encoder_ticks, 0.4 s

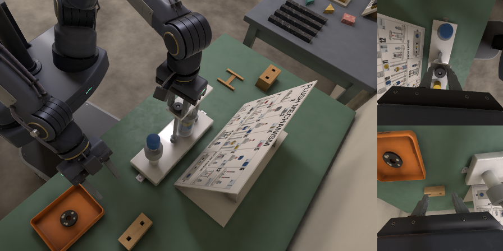R joints -54 30 -55 120 -17 10 29, 498 -199 114, 55 -9 -83, 16 99 0, 55. L joints -34 46 -19 56 -5 87 107, 555 41 228, 0 0 -100, -100 7 0, 33. Torso joints 405. Base. Camera 714 -297 758, -17 49 -86, 86 50 11
1433,2392,1420,3411,1856,2158,2377,55,1660,2576,1837,2682,1986,3033,3265,33,405,0,0,2048

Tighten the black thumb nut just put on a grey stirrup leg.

1433,2392,1421,3411,1856,2158,2377,55,1659,2577,1833,2682,1990,3032,3288,16,405,0,0,2048
